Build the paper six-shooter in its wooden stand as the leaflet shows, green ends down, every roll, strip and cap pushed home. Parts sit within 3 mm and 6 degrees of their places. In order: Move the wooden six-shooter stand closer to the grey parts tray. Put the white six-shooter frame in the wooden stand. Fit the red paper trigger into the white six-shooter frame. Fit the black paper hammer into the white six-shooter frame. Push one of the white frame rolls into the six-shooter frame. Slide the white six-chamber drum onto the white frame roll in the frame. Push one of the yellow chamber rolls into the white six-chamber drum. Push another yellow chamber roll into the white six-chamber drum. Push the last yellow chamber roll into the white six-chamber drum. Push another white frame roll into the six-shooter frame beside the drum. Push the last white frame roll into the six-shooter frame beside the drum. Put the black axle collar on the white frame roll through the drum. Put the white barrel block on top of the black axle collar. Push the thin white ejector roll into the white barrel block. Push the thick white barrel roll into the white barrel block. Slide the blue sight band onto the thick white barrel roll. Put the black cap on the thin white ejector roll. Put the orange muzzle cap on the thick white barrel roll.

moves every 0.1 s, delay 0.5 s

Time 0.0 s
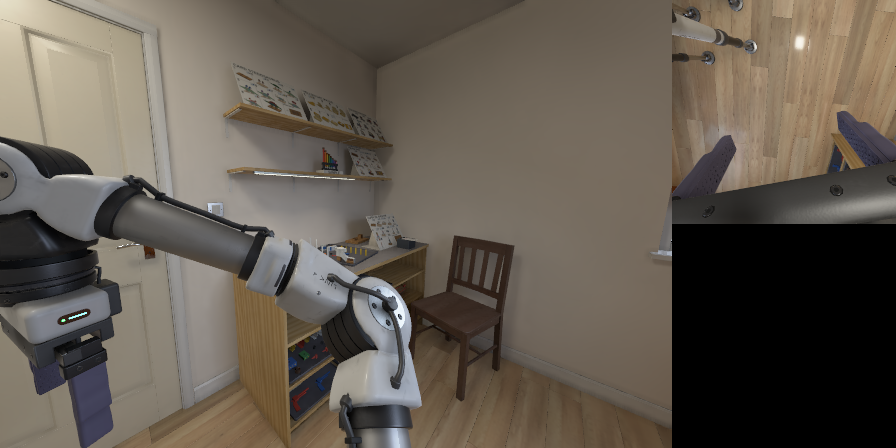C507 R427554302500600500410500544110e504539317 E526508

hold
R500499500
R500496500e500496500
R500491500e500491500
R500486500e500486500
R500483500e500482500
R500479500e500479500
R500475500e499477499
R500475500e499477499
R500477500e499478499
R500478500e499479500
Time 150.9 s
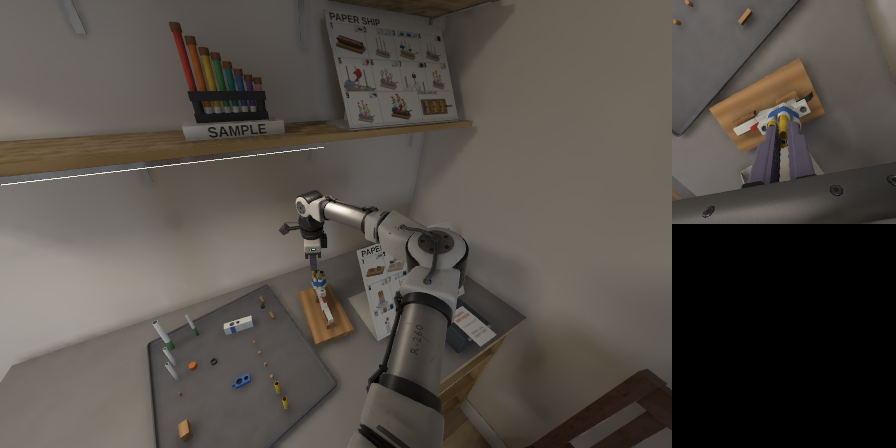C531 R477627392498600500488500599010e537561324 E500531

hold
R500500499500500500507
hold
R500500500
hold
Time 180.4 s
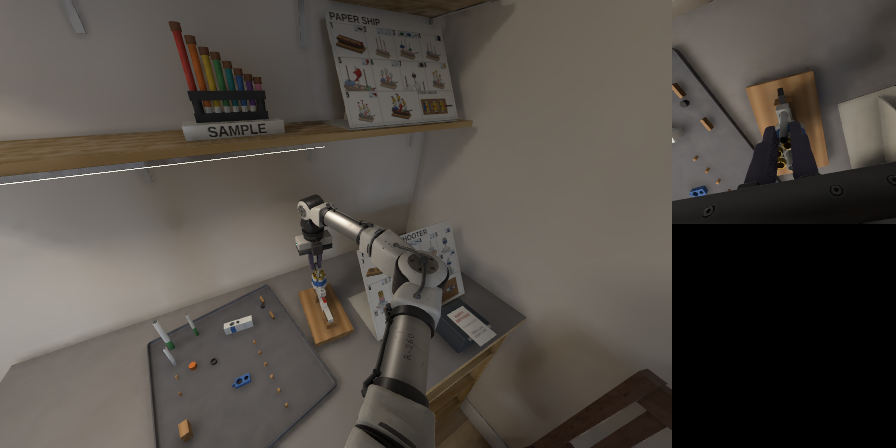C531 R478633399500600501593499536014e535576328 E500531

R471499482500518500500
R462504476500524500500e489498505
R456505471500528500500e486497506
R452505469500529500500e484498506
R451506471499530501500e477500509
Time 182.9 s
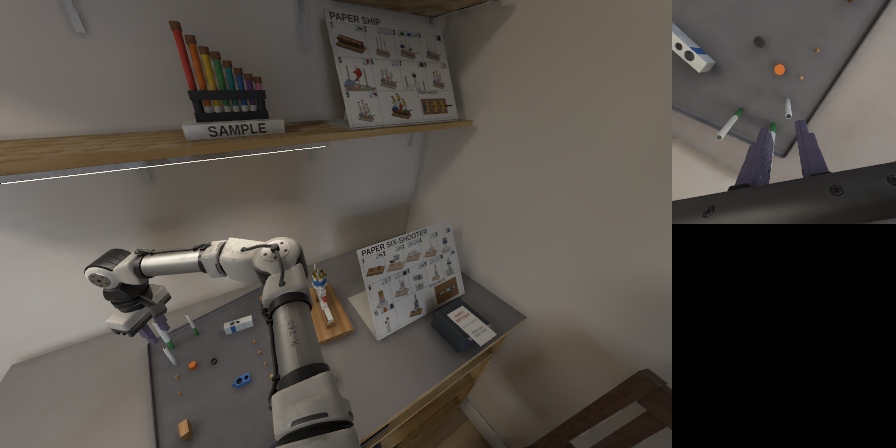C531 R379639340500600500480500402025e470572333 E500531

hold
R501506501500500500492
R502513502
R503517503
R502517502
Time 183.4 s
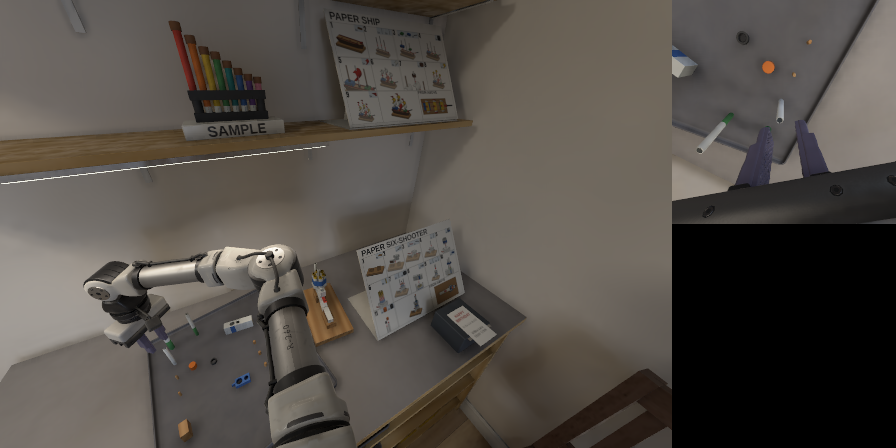C531 R377645338500600500476500403025e467576333 E500531

R501516500e499505500
R501513500
R501507500
R500503500
hold
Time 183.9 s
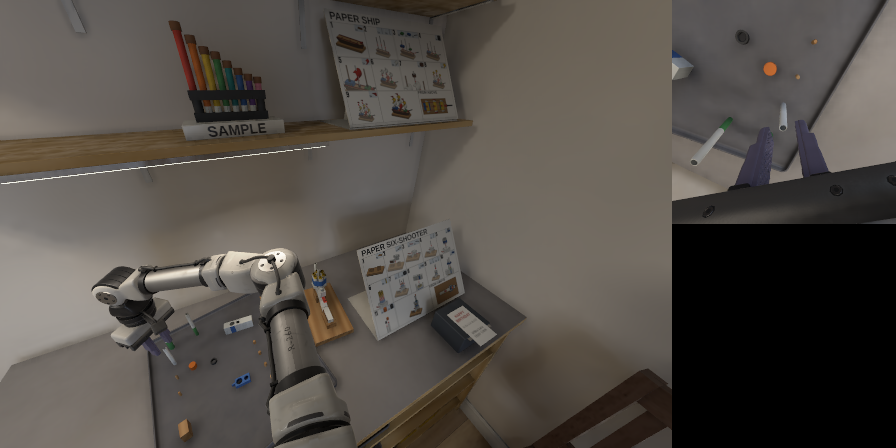C531 R378650339500600500476500403021e468579333 E500531

R500500499500500500495
hold
hold
hold
R500500500500500500496
hold
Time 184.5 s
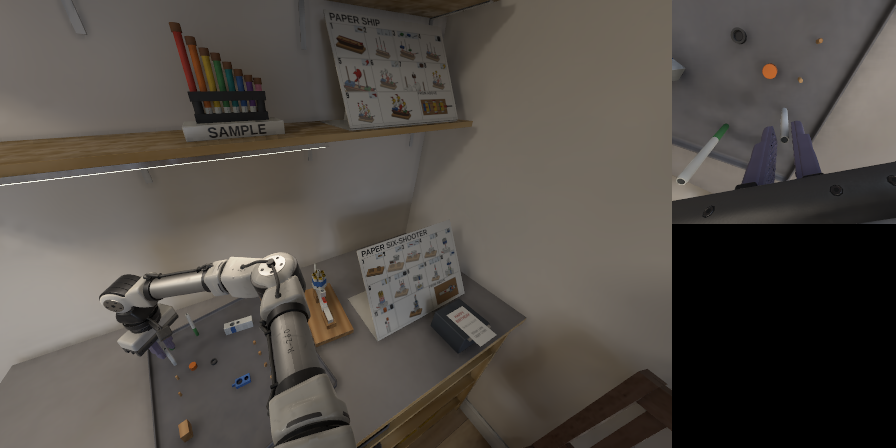C531 R378655339500600500476500403017e467581333 E500531

hold
hold
hold
hold
R500486500
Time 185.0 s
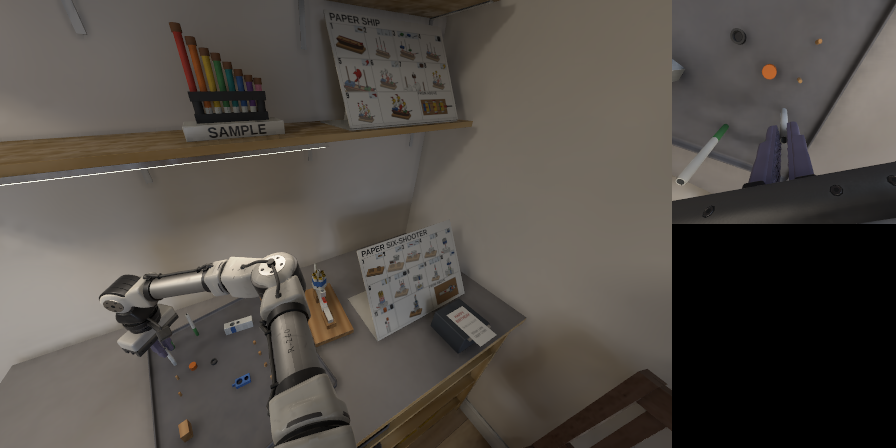C531 R379655339500600500476500403008e467581333 E500531

R501471501500500500497
R506462503500501500500e506478501
R513462507500503500500
R526470512500507500500
R538481516500510500500
R547490519500512499500e543491507
R550493521499513499500e547489504
R550493522499513500500e546492502
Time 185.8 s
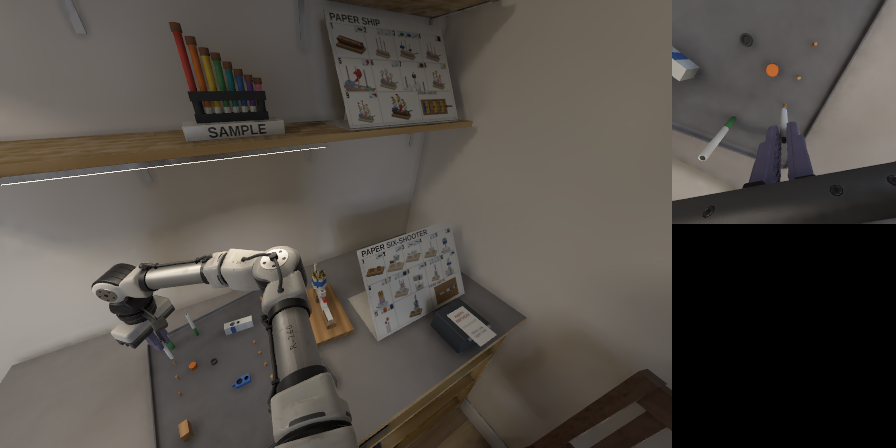C531 R380645340500600500475500403008e469575333 E500531

R551493522500513500500e547494499
R551492522500512500500e545491496
R550492521500512499500
R550492521500513499500
R550493521500513500500
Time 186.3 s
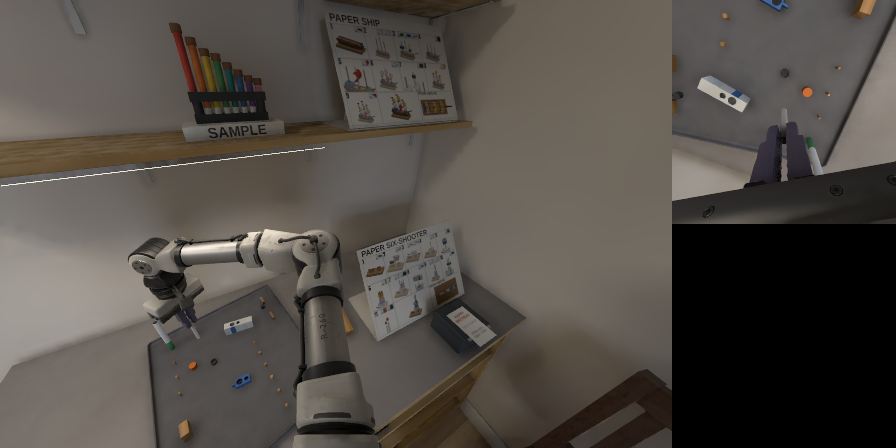C531 R400635348500600500458500409007e489569336 E500531

R550493521500513500500e539493488
R549493521499513500500e535492487
R548492520499513500500e532495487
R548493520500513499500e530496486
R549492521500512499500e527496486
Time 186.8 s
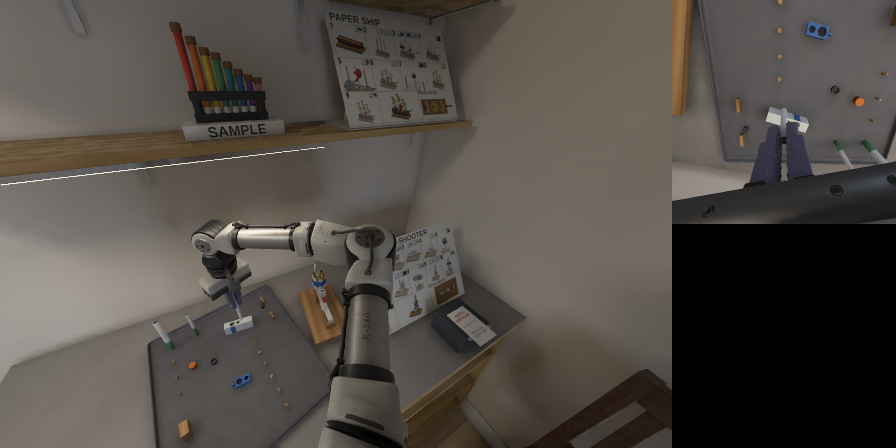C531 R428630360500600501437500422007e514565334 E500531

R549491521500512500500e526495485
R549492521500513500500
R548493520500513499500
R541495517500510499500
R531498513500508500500e511498492
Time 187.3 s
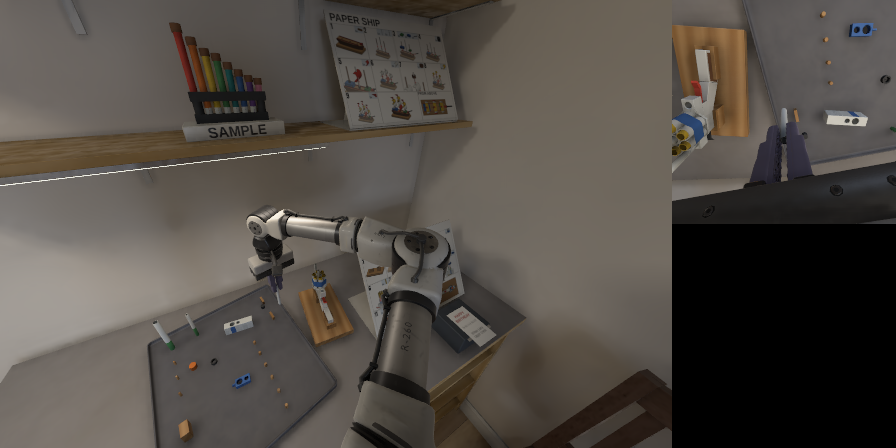C531 R455627371500600500420500440007e533563327 E500531

R518506507500505500500
R508511503
R501509501
hold
hold
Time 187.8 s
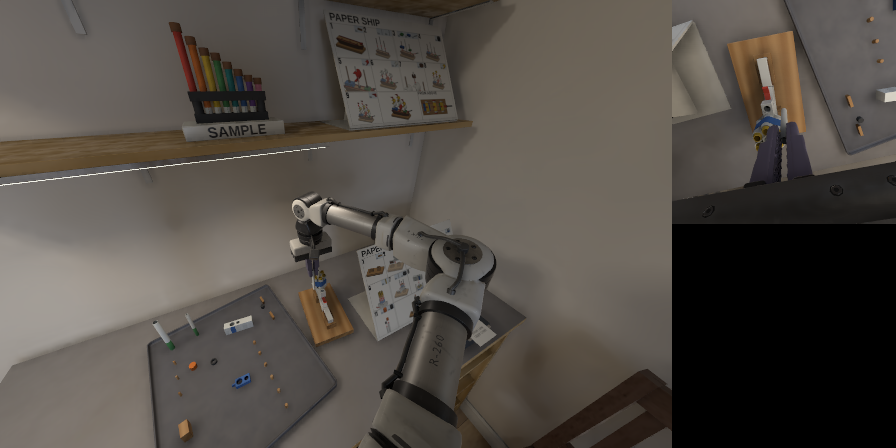C531 R480623381500600500409500459007e545562319 E500531

hold
hold
R500502500
R500504500
R499506499
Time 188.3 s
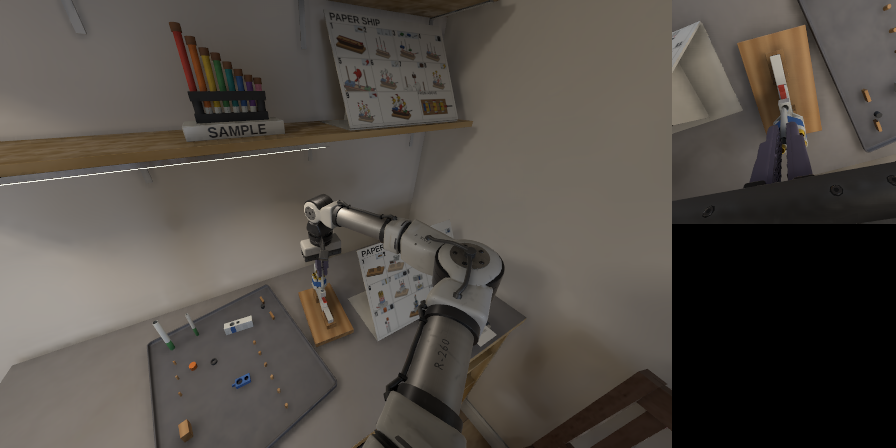C531 R485626383500600500407500463007e547563318 E500531

R499506499
R500506499
R501505500
R501506500
R500507500
R500507500
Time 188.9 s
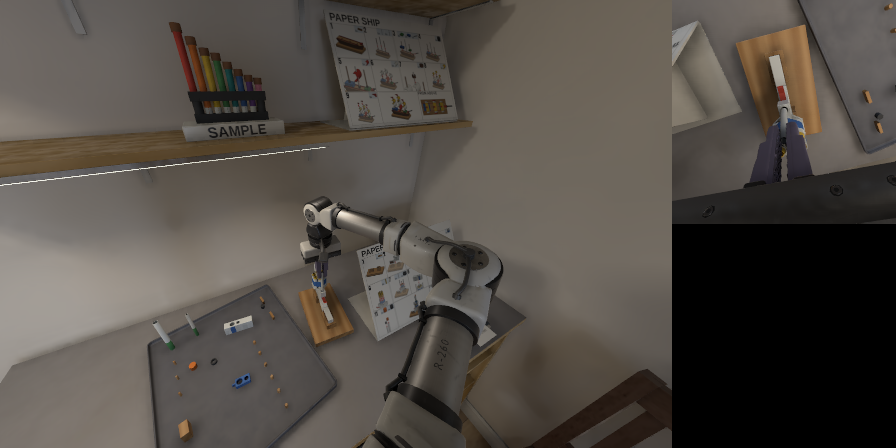C531 R485628383500600500407500463007e547564318 E500531

R500506500
R500505500
R499505500
hold
hold
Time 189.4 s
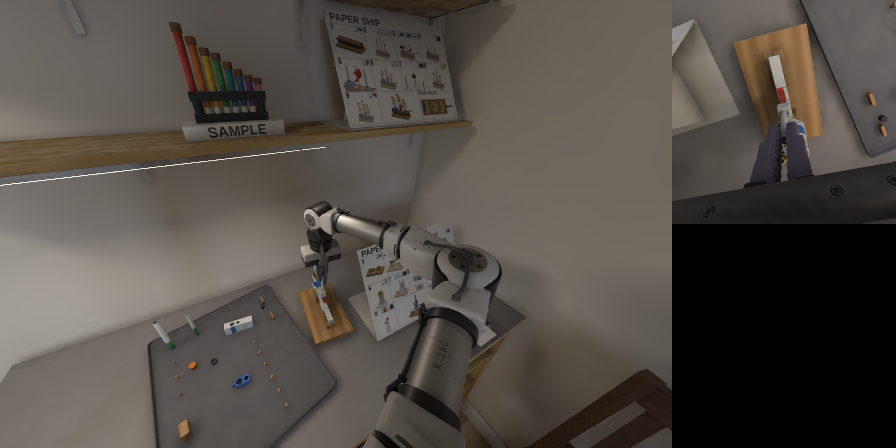C531 R485631383500600500407500463007e548566318 E500531

hold
R500501500
R500501500500500500507
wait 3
R501498500
R501490501e499492499
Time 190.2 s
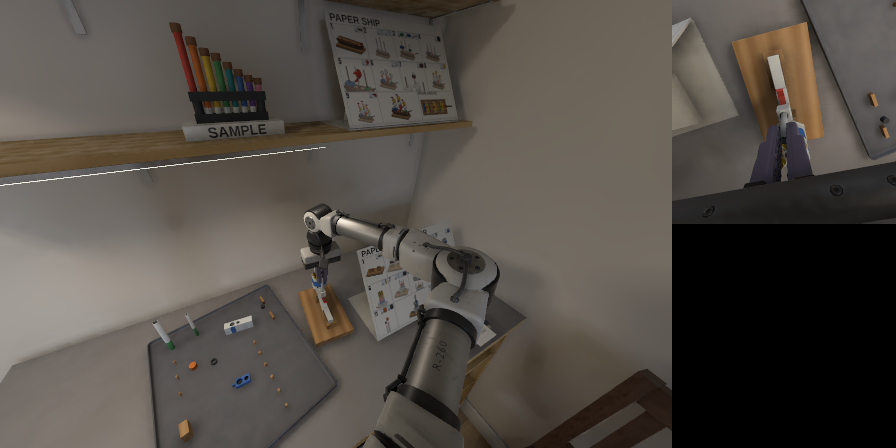C531 R485633383500600500407500463007e548567319 E500531

R499482501
R494483498500499500500
R489490494500497500519
R480501488500495500500
R471509482500493500500e492502506
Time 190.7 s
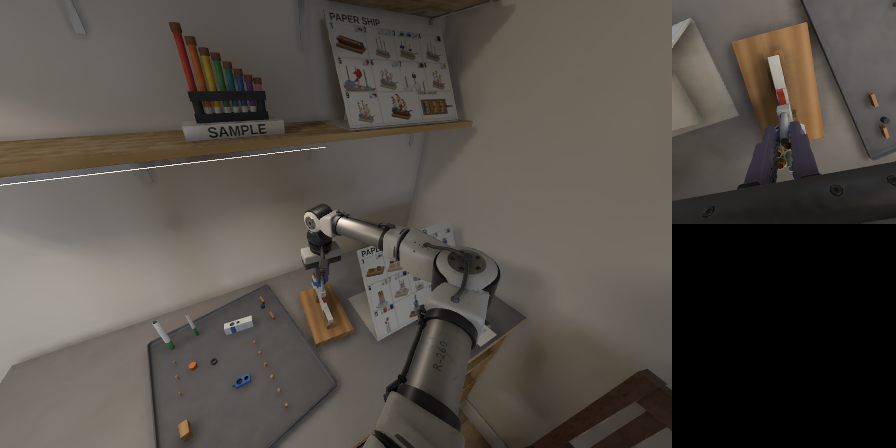C531 R485632383500600500407500463014e548567319 E500531

R463513478500491500500e487502509
R459515476500489500500e483505512
R457516476500489500500e481506513
R457516477500489500500e477505514
R458516476500489500500
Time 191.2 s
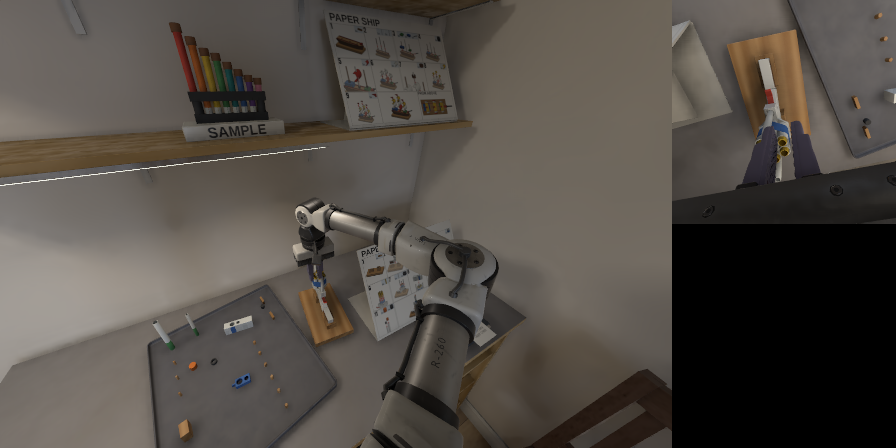C531 R478628380500600500409500458024e546564319 E500531

R458517475499490500500
R458517475499490501500
R458516477500489501500e471506512
R457515476500489500500
R457514475500489500500
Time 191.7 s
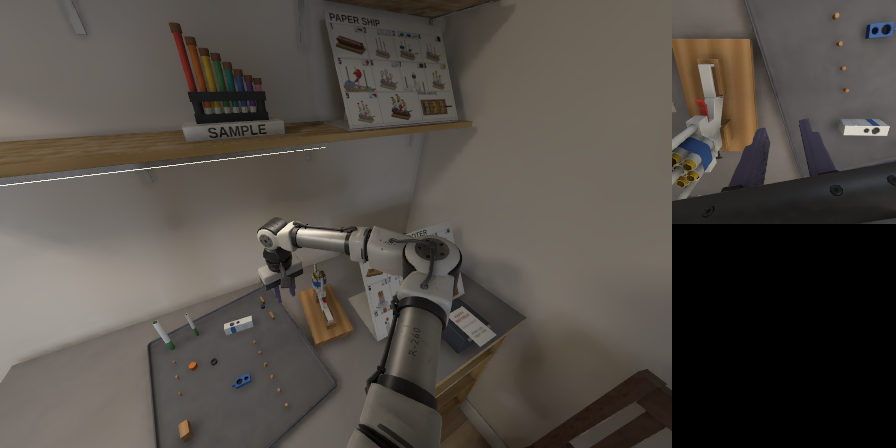C531 R456636367501600501419501441033e537566326 E500531

R457515476500489500500
R457516476500490501500e463509508
R457517477500490501500
R460517479500490500500
R469521483500492500500
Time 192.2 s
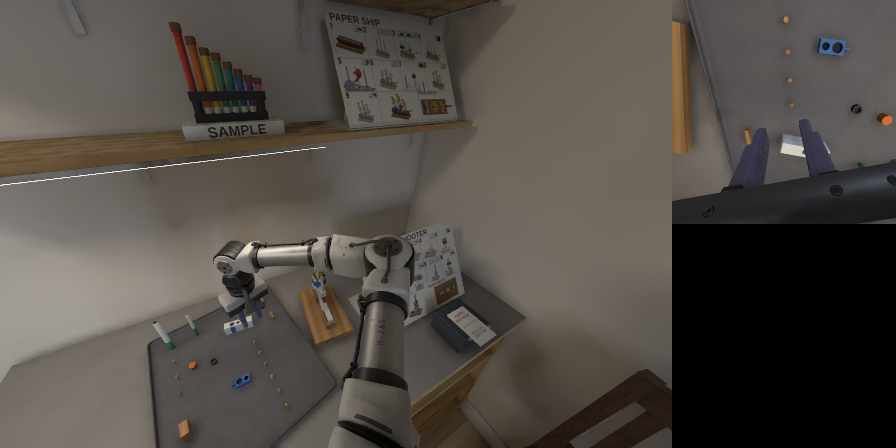C531 R432645354501600500433500426033e521570333 E500531

R479524489500495500500
R489523494500497501500e487511501
R495518497
R499510498
R499504500
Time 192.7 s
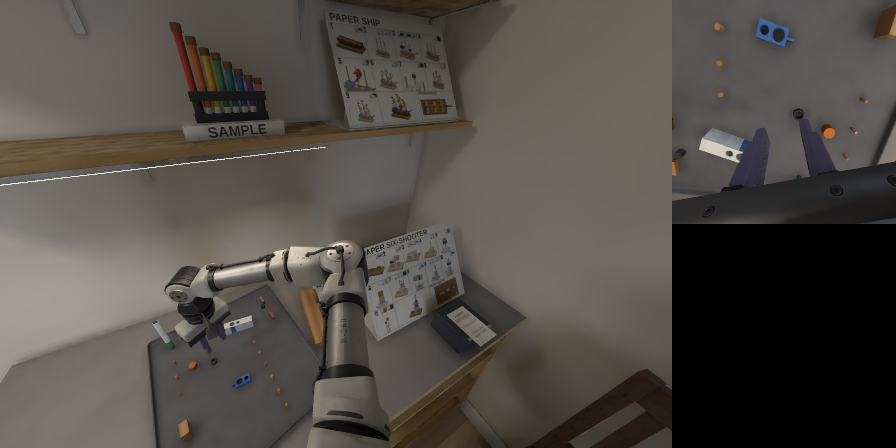C531 R410654342501600500448500414033e500577337 E500531

hold
hold
R502507501500500500492
R504515503
R503519502
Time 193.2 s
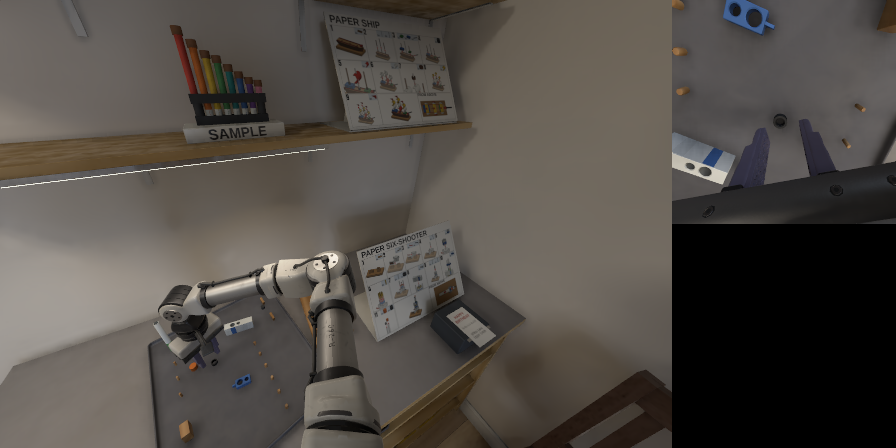C531 R406664339500600500452500412033e493583337 E500531

R502517501
R500510500
hold
R500500500
R500500500500500500488
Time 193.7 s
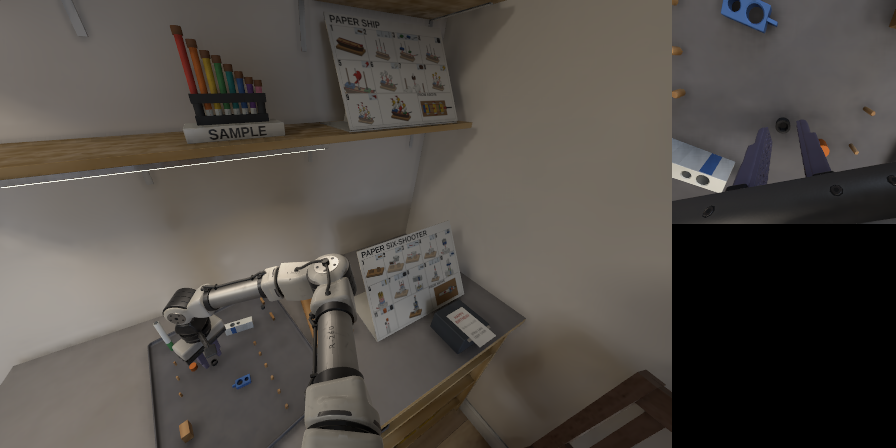C531 R406668340500600500452500413025e494585337 E500531

hold
hold
hold
hold
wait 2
R500500500500500500496
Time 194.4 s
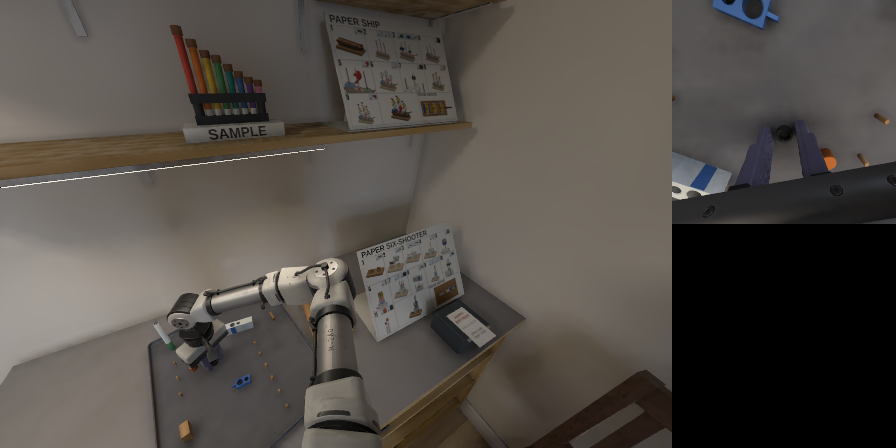C531 R406672340500600500452500413025e493588337 E500531

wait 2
R501488500e501490501
R503475502e505482501
R512466508500503500500
R523463516500506500500
R533469522500509500500
R540474527500510499500e538482495
R542479528500511499500e538483493
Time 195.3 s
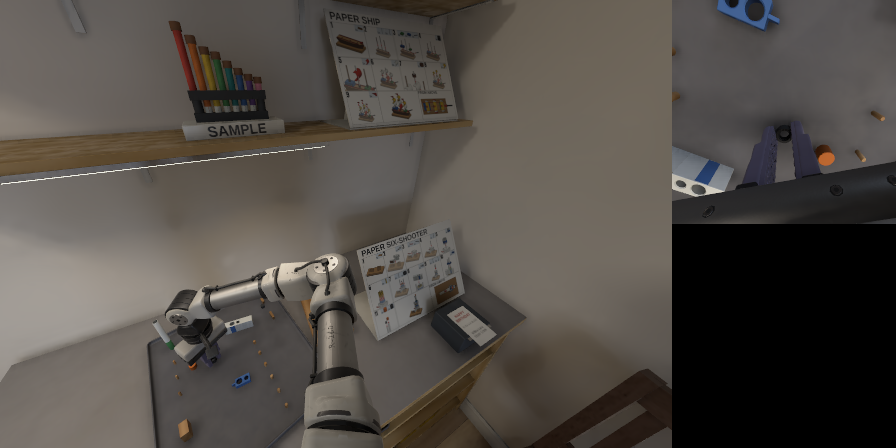C531 R407667340500600500452500412016e494584337 E500531

R542480528500511500500e536487492
R542480527499511500500e534489491
R541480528500511499500e531489490
R540481528500511499500e526489490
R540480529500511500500e526491489
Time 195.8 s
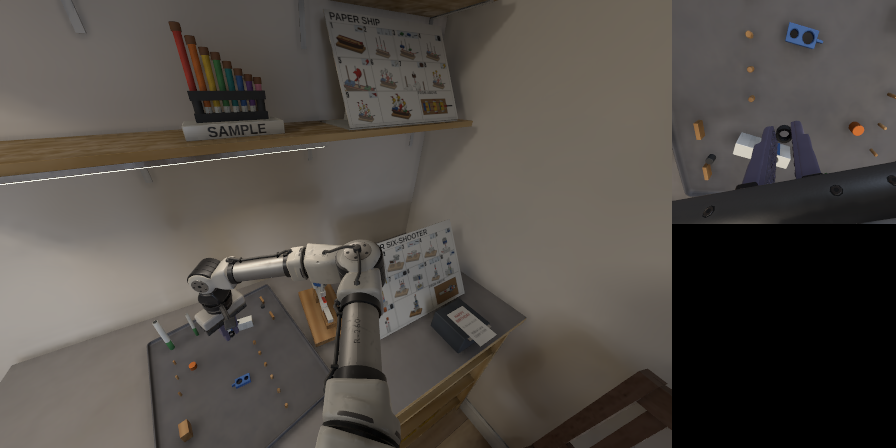C531 R423650351500600500440500420016e508575336 E500531

R541480528500511500500e524492489
R541479528500511500500e521490489
R542479528500511500500e519490489
R543480529500511500500e517492490
R543481530500511499500e512492492
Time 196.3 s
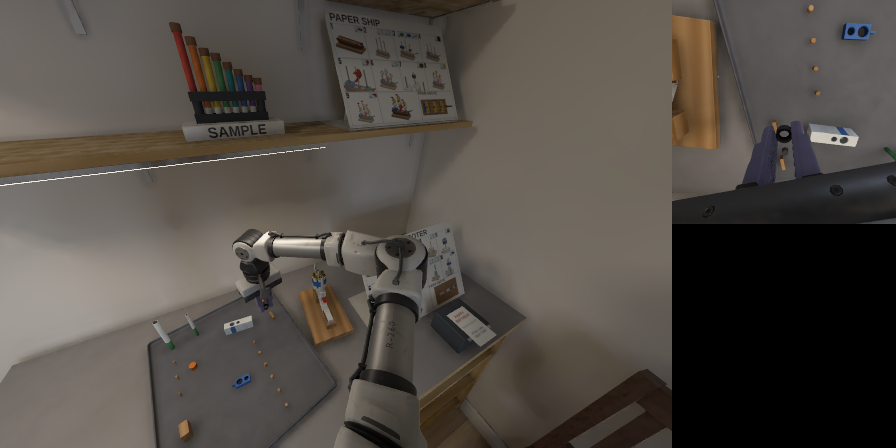C531 R445640366500600500424500434016e526569331 E500531

R540482530500511499500e509493493
R532486524500509500500
R525492517500507500500
R514502509
R506510503501502499500
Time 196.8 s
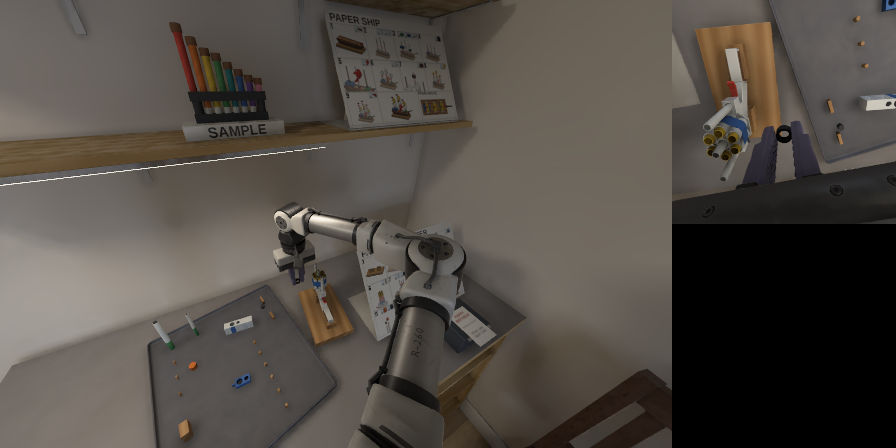C531 R468629381500600500412499452016e538565325 E500531

R501509501
R500503500500500500500
hold
hold
hold
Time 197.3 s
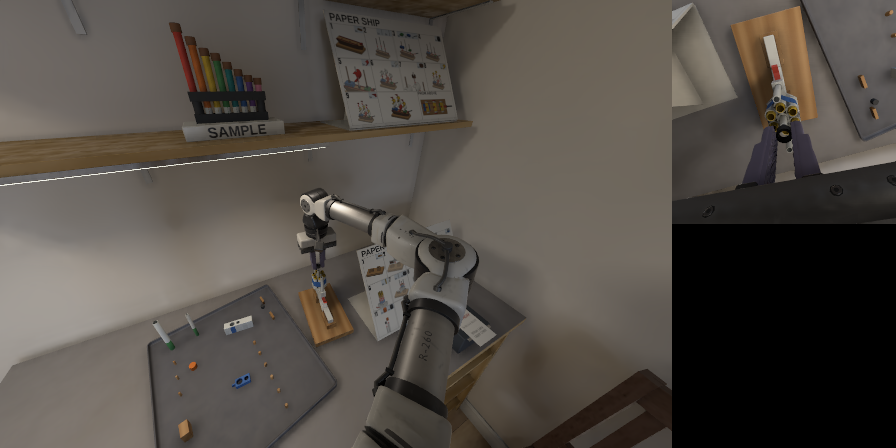C531 R482625391500600500407500463016e541564323 E500531

R500502500
R500504500
R500505500
R500505500
R500505500
R500506500
R500506500
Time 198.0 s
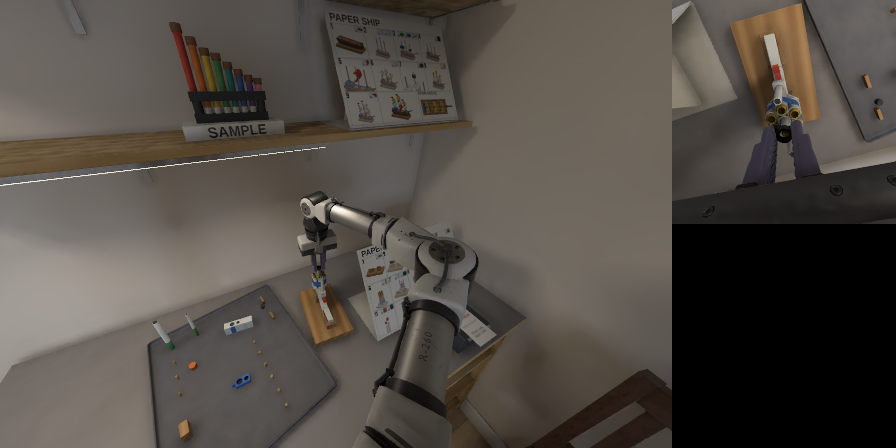C531 R482627391500600500407500463016e541565323 E500531

R500506500
R500505500e499498500
R500505500
hold
hold
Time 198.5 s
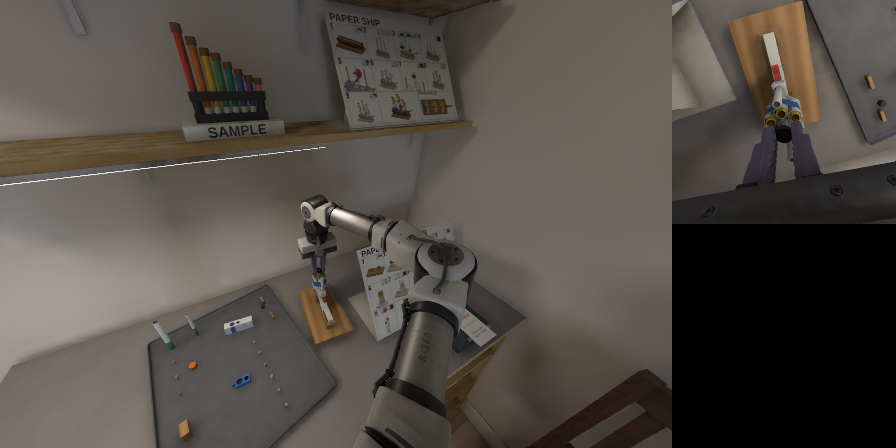C531 R482630391500600500407500464016e541566323 E500531

hold
R500500500500500500515
R500500500500500500506
hold
hold
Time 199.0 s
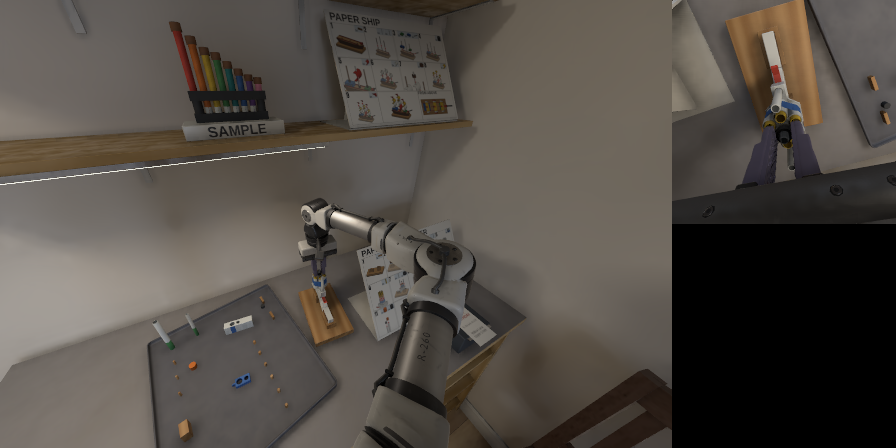C531 R482632391500600500407500463016e541566323 E500531

hold
hold
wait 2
R500495500
R499487500
R497484499500498500500
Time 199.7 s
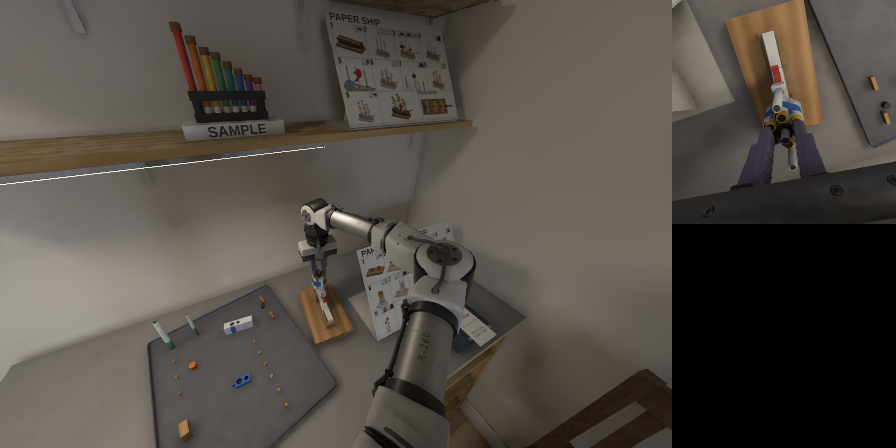C531 R482632391500600500407500463022e541566323 E500531

R493487497500495500500
R484494495500490500514
R473504491500483500500
R463512487500476500500e484505510
R456515485500471500500e481507511
R453516483500468500500e477510513
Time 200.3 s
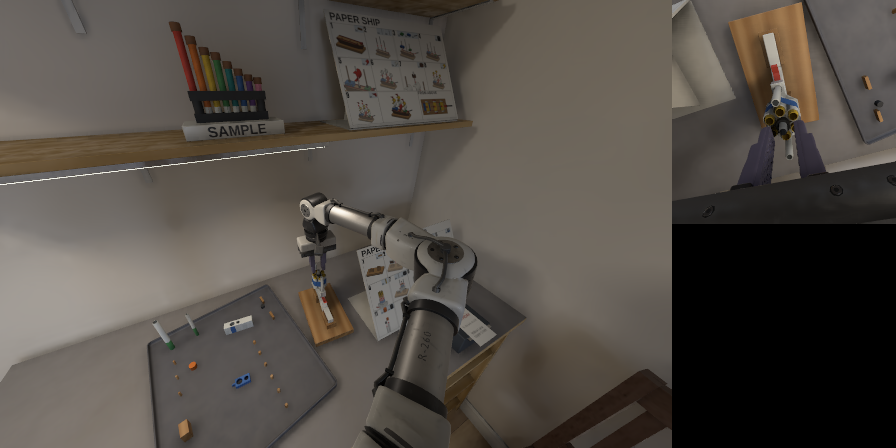C531 R481627391500600500408500461022e541565323 E500531

R453516482500468500500e476510512
R453516482500468500500e473509512
R453517481500468500500e471511512
R453517481500468500500e469511511
R453517482500468501500e467510510
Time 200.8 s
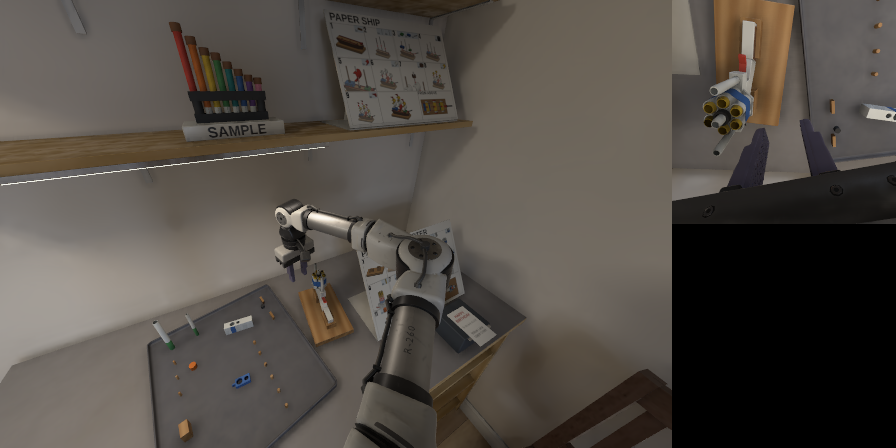C531 R463631384500600500431500428036e534567327 E500531

R453517483500468501500
R453516483500469500500
R459518484500473500500
R469522489500480500500
R481524494500487501500e483512502
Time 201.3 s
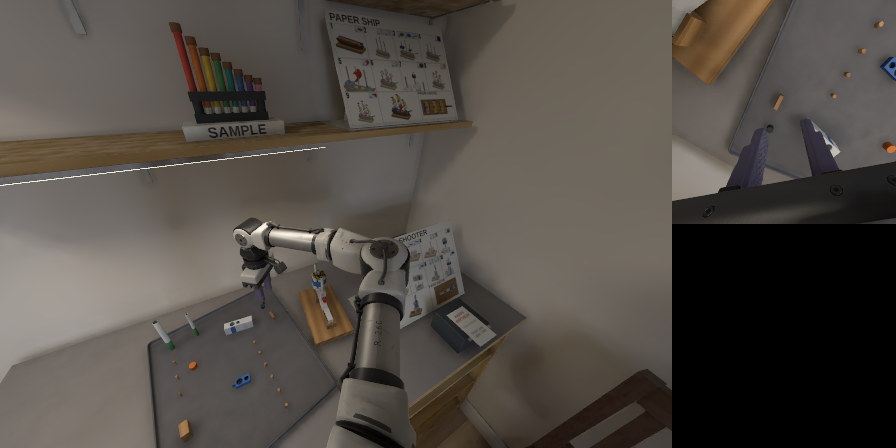C531 R437640375500600500485500401036e519572334 E500531

R491523497501494501500e492509501
R497517498501498500500
hold
hold
hold
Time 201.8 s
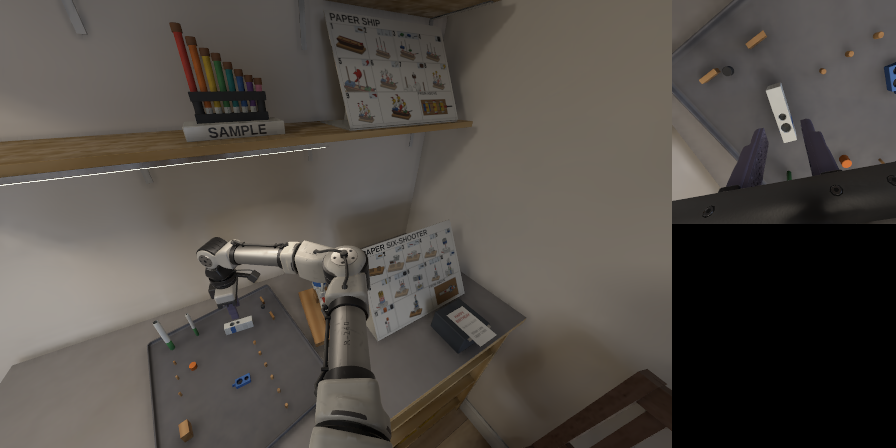C531 R416651367500600500533499406036e501580337 E500531

hold
R502508503500500500492
R503517504
R503521503
R501520502
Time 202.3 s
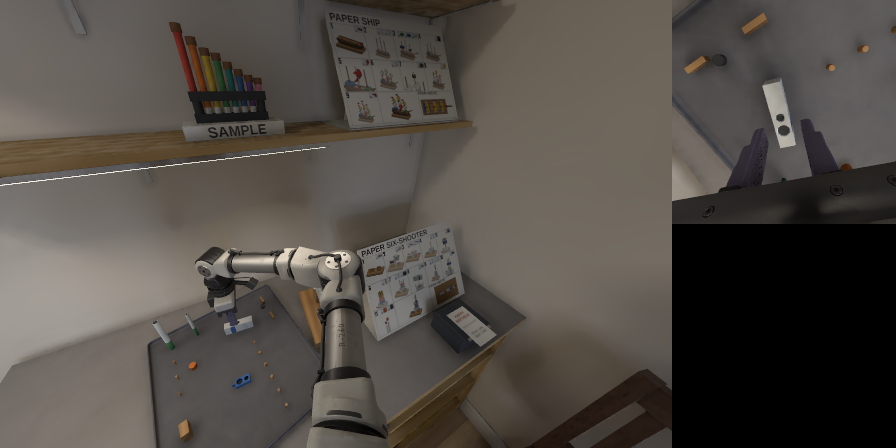C531 R415657366500600500536500407036e499583337 E500531

R501517501e497508500
R500514500e497504500
R500508501
hold
hold
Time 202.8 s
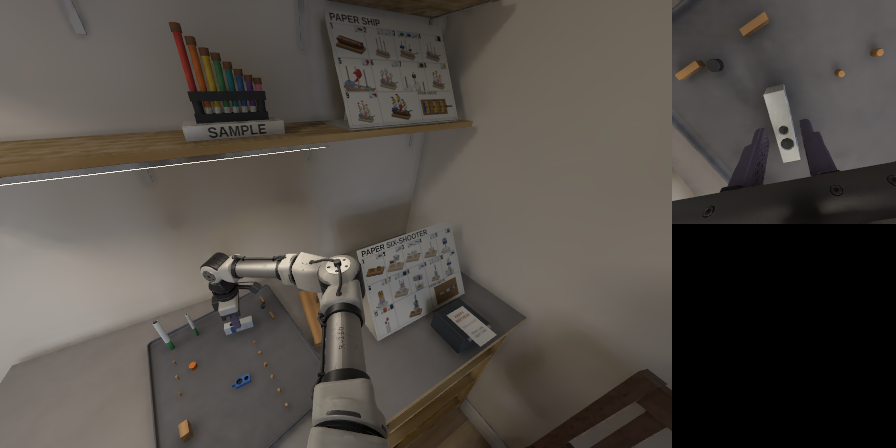C531 R416663368500600500536500407029e499586337 E500531

R500500500500500500488
hold
hold
hold
hold
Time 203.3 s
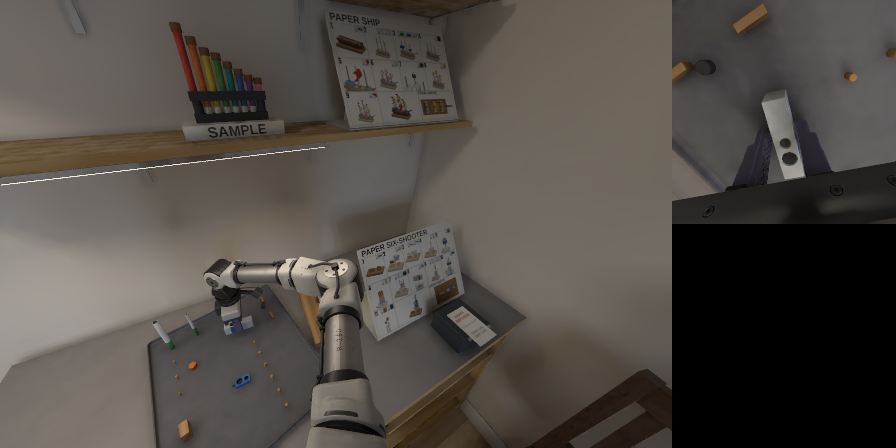C531 R416668368500600500536500407028e498589337 E500531

hold
hold
R500500500500500500494
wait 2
R501488500500501500500
R503476501500502500500
R510467503500507500500
R519464506500513500500e520480500
R531467512500521500500
R539472516499527500500e530483496
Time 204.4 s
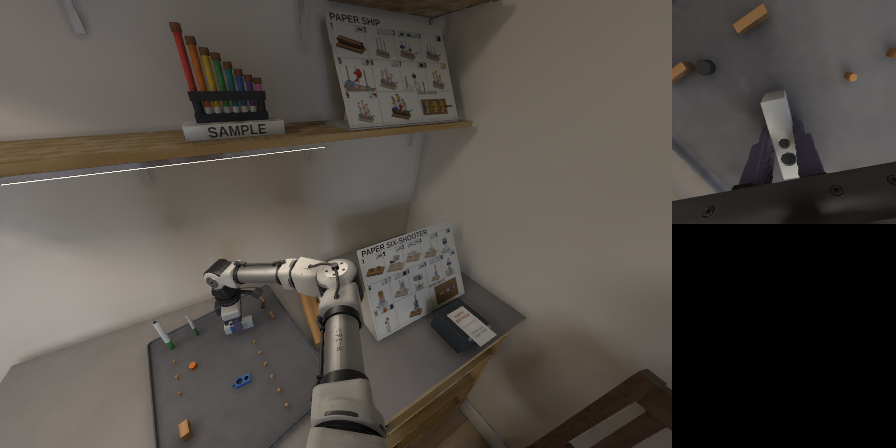C531 R416668368500600500536500407021e498589337 E500531

R543476516499529500500e532483494
R544476515500529500500e533483492
R544475515500530500500e531484491
R544475515500530499500e528484490
R545476516500530499500e527486489
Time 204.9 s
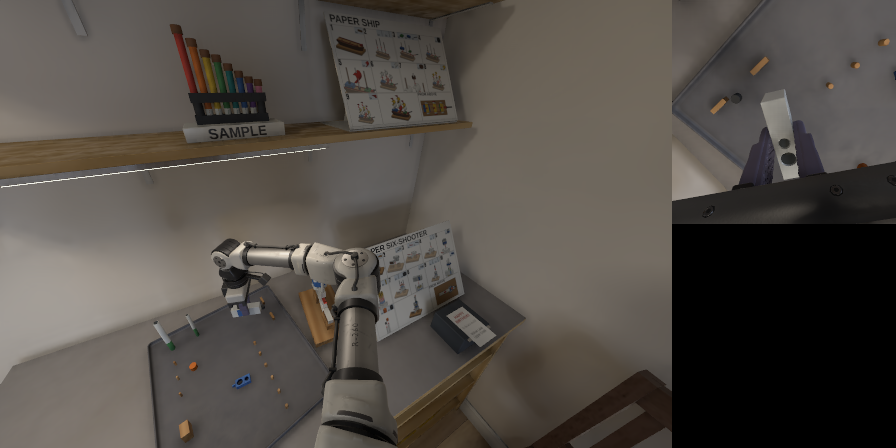C531 R426651372500600501512501401021e507581337 E500531

R546476516500530500500e527487488
R545475516500529500500e525486487
R543475515499529500500e520486488
R541477515499528499500e516487489
R539479515500526499500e514488490
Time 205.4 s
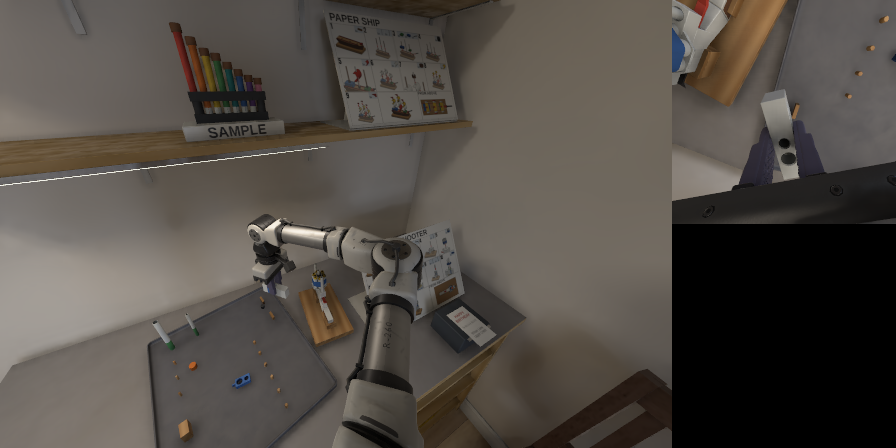C531 R450637380501600500457501410021e524571332 E500531

R532484512500521499500e511492492
R523491508500515500500e508495494
R512502505500509500500
R505509502
R501508500
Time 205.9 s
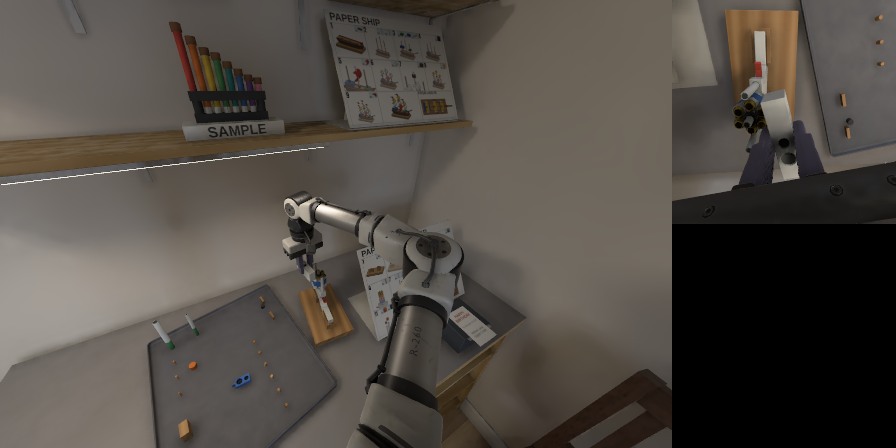C531 R472625387501600499419500441021e537564325 E500531

hold
hold
hold
R498502500
R497504499
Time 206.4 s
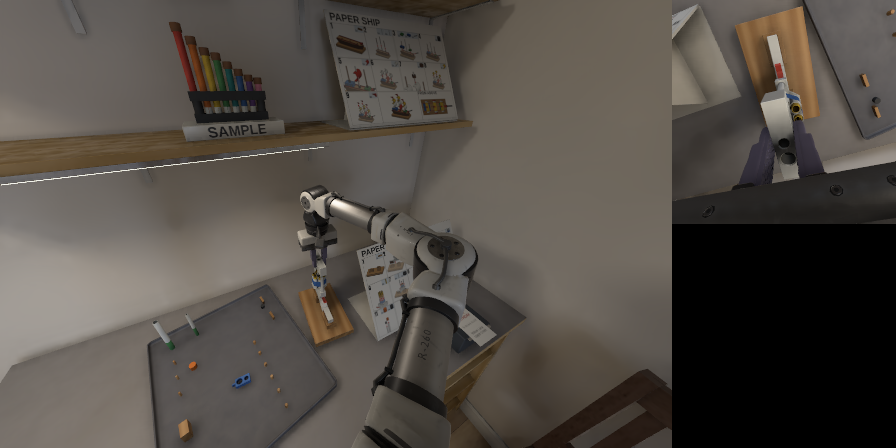C531 R483623391501600499407501463021e540563323 E500531

R497505499
R498505499
R499505500
R500505500
R500506500
R500506500
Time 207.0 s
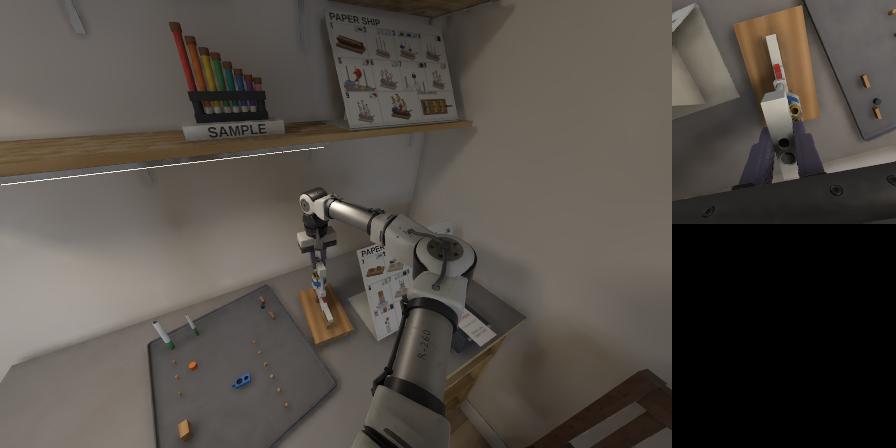C531 R482624391501600499407501463021e540563323 E500531

R500505500
R500505499
R500504499
R500502500
R500500500
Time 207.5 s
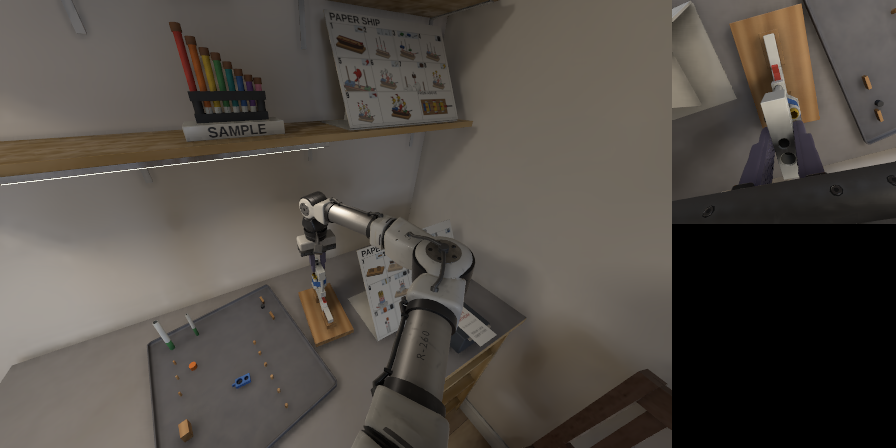C531 R481628391501600499407501463021e540565323 E500531

hold
hold
hold
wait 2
R500500500500501500514
R500500500500501500505
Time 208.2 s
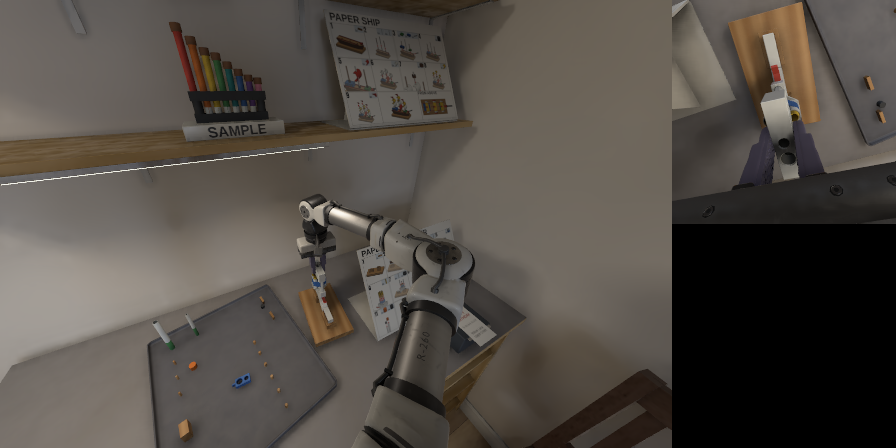C531 R481629391501600499407501463021e541566323 E500531

R500500500500500500500
hold
R500495500
R500483500
R498477499500499500500
R492481497501498500500
R481489495502496501500
R468498491504494502500e493496503
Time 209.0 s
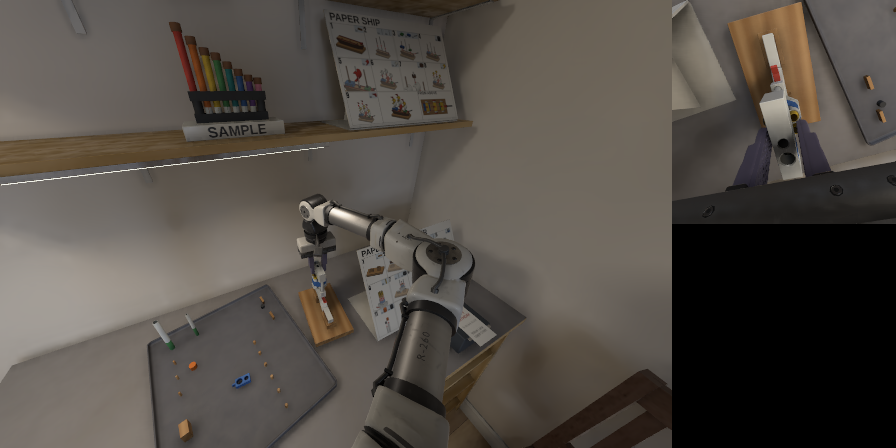C531 R481629391501600499407501464026e541566323 E500531

R458503486505492503500e491497504
R453504483506490503500e489500506
R450505483506489503500e486503508
R450506483505489504500e485503508
R450507483505490504500e482504509
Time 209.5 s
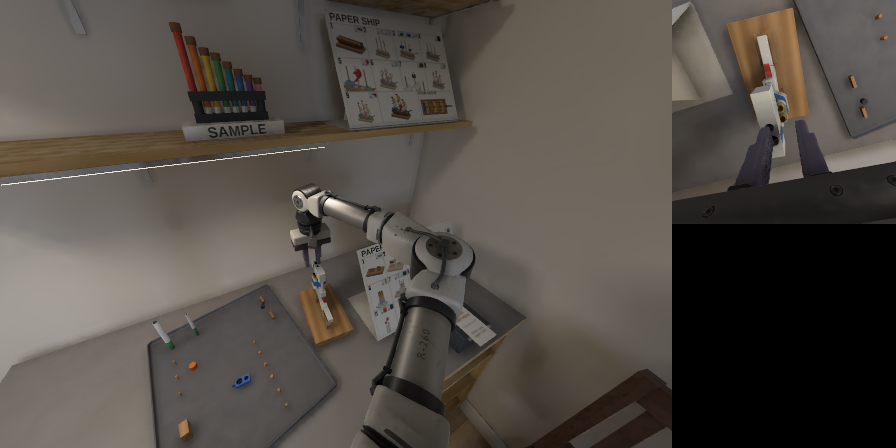C531 R476620389500600502409500459026e539563323 E500531

R451507484505490504500e481505509
R451506484505489505500e480505509
R450504483505489505500e478505509
R449503482505490505500e476506509
R450503483505490506500e476506508
